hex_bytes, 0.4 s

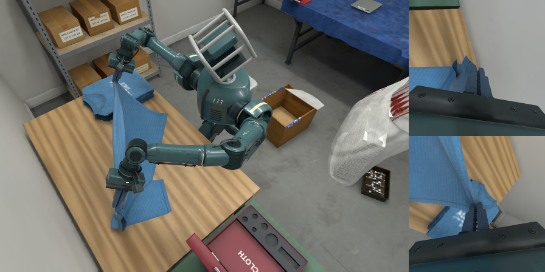R -420 810 951, -50 86 -12, -84 -51 -19, 4. L -288 811 336, -41 78 -47, -86 -51 -10, 4. Base. Camera 1871, 0 80 60, 100 0 0

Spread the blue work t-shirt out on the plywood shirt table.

8018257C1800800800FD381B82C7C0800800800FF8800800800
